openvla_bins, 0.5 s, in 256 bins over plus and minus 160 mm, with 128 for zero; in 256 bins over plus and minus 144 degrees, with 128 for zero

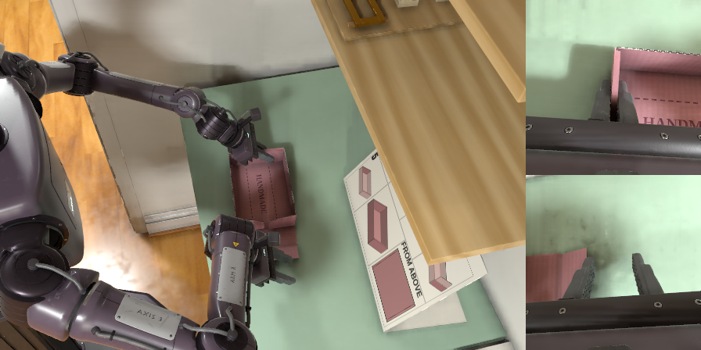R 57 218 1287, 68 37 63, 10 81 -58, 45. L 15 -51 1497, 66 36 65, 12 81 -57, 6. Base. Camera 1215, 1 -58 -81

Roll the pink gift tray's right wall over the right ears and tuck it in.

126 114 123 128 128 128 108 128 128 128 128 128 128 12 128 128 128
